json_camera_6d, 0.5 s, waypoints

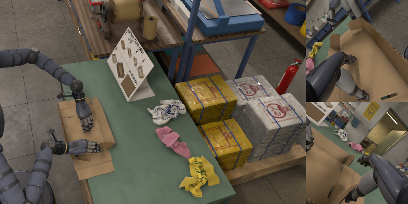R -333 252 1592, 28 54 79, 88 -47 1, 96, tips 14 -13 122, 21 106 124, 4 106 125, -12 107 122, -28 105 102. L -406 122 1798, -8 71 70, -44 -66 61, 96, tips 15 12 122, 21 -106 124, 4 -106 125, -13 -107 122, -28 -104 102. Base. Camera 2270, 11 -69 -72
{"right": {"position": [-0.333, 0.252, 1.592], "rotation": [-0.377, -0.695, 0.613, 0.882, -0.471, 0.009], "gripper": 0.096, "thumb": [0.014, -0.013, 0.122], "index": [0.021, 0.106, 0.124], "middle": [0.004, 0.106, 0.125], "ring": [-0.012, 0.107, 0.122], "little": [-0.028, 0.105, 0.102]}, "left": {"position": [-0.406, 0.122, 1.798], "rotation": [-0.893, 0.257, -0.368, -0.441, -0.657, 0.612], "gripper": 0.096, "thumb": [0.015, 0.012, 0.122], "index": [0.021, -0.106, 0.124], "middle": [0.004, -0.106, 0.125], "ring": [-0.013, -0.107, 0.122], "little": [-0.028, -0.104, 0.102]}, "base": [0.000, 0.000, 0.000]}

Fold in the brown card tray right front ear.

{"right": {"position": [-0.346, 0.213, 1.626], "rotation": [-0.376, -0.695, 0.613, 0.883, -0.470, 0.009], "gripper": 0.096, "thumb": [0.016, -0.011, 0.124], "index": [0.021, 0.107, 0.123], "middle": [0.004, 0.106, 0.125], "ring": [-0.012, 0.106, 0.122], "little": [-0.028, 0.105, 0.102]}, "left": {"position": [-0.413, 0.132, 1.811], "rotation": [-0.893, 0.243, -0.378, -0.437, -0.666, 0.605], "gripper": 0.089, "thumb": [0.017, 0.008, 0.123], "index": [0.021, -0.106, 0.124], "middle": [0.005, -0.099, 0.127], "ring": [-0.013, -0.107, 0.122], "little": [-0.028, -0.104, 0.102]}, "base": [0.000, 0.000, 0.000]}
